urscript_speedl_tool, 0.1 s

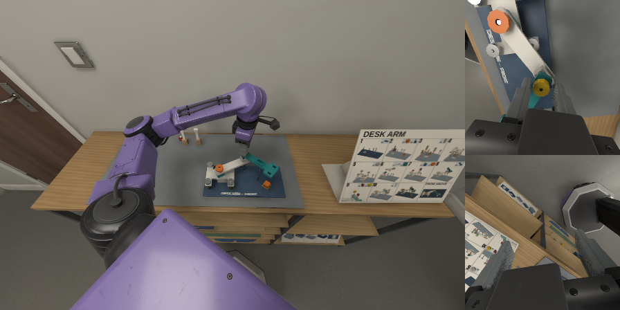R 468 317 21, 0 100 0, -64 0 -77, 94. L 46 451 388, 0 100 0, 33 0 94, 35. Base. Head 34 52. Camera 619, 0 78 62, 100 0 0

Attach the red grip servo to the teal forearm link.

speedl(in_tool([0.000, 0.000, 0.000, 0.00, 0.00, 0.00]), a=5) # right
rq_move(0) # right
speedl(in_tool([0.136, 0.043, -0.060, -0.01, 0.00, -1.70]), a=5) # left
rq_move(179) # left
set_base([0.000, 0.000, 0.00])
set_head([0.00, 0.00])
